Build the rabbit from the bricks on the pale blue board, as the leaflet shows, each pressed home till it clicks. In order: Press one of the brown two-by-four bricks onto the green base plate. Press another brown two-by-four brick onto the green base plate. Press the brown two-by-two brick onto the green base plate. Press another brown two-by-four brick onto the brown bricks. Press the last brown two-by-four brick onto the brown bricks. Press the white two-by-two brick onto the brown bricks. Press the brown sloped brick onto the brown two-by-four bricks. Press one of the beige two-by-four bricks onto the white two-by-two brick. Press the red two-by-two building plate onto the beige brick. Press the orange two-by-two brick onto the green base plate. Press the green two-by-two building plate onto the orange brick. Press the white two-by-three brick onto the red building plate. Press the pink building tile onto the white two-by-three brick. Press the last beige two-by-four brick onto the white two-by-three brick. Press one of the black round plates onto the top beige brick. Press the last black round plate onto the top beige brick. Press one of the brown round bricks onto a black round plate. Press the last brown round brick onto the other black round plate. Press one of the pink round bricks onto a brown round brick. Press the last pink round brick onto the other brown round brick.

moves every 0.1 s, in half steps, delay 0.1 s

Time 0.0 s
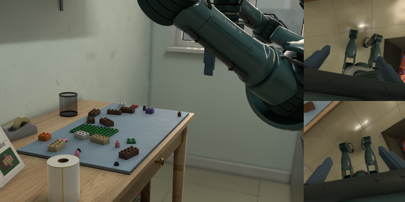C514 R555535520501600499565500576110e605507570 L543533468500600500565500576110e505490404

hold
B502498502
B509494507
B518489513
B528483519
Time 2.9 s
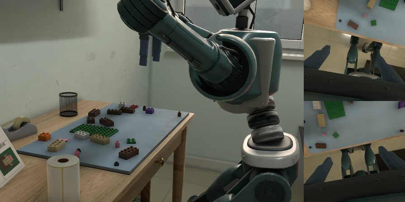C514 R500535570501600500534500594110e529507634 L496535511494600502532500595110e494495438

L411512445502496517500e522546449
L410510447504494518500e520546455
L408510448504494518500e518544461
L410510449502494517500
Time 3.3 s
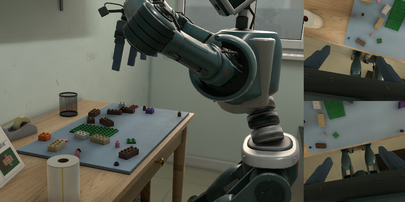C514 R500535570501600500534500594110e529508634 L477537499482598505529501596110e498506427

L411510448502496517500
L410510449504496518500
L407512450504494518500
L407512450504494518500
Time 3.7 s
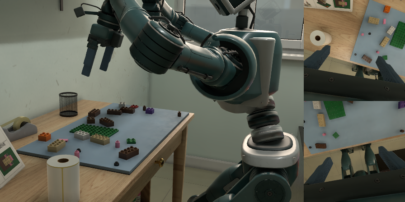C514 R500535570501600500534500594110e529507634 L458539488470595506525502597110e501514421

L408512448505496517500
L410510447505496517500
L409508444504494518500
L410508447504494518500
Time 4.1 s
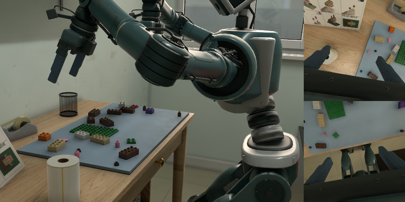C514 R500535570501600500534500594110e529507634 L438541476459591508521501598110e504520418

L411508448504494518500
L410508449504496518500
L410508449504496518500e498498503
L410508449504494518500
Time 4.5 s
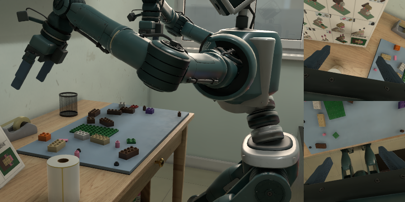C514 R500535570501600500534500594110e529507634 L419543465449585508518501598110e505522417

L410504449504494518500
L411508448504496518500
L410508447504496518500
L408508445504494518500
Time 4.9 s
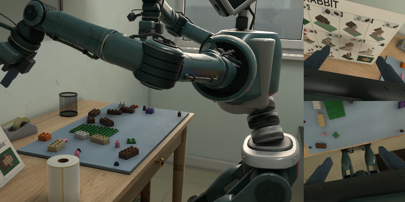C514 R500535570501600500534500594110e529508634 L401545453438578508514501599110e503522419

L411506445505494517500
L428502459503496515500
L451500474501498511500
L475498490
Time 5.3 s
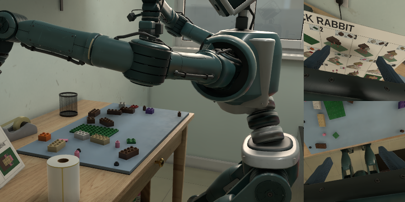C514 R499535570501600500534500594110e529508634 L384547443430571508511500599110e497522423

L490498497
hold
hold
L510514503
